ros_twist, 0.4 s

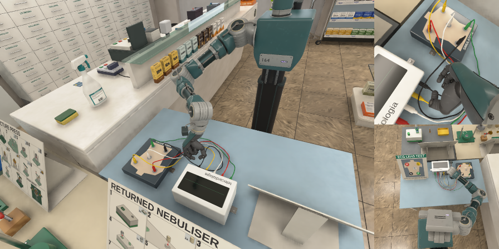R 577 -145 61, 19 49 -85, 8 -87 -48, 11, tips 18 28 107, 17 66 108, 6 43 74, -10 40 66, -21 39 60. Base. Camera 965 116 669, -61 -45 -66, -51 85 -12

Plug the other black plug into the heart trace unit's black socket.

twist: {linear: {x: -0.047, y: 0.009, z: 0.050}, angular: {x: -0.04, y: -0.02, z: 0.08}}
gripper: {position: 0.012}
thumb: {thumb_x: 0.000, thumb_y: 0.000, thumb_z: 0.000}
index: {index_x: 0.000, index_y: 0.000, index_z: 0.000}
middle: {middle_x: 0.000, middle_y: 0.000, middle_z: 0.000}
ring: {ring_x: 0.000, ring_y: 0.000, ring_z: 0.000}
little: {little_x: 0.000, little_y: 0.000, little_z: 0.000}
cmd_vel: {linear: {x: 0.000, y: 0.000}, angular: {z: 0.000}}
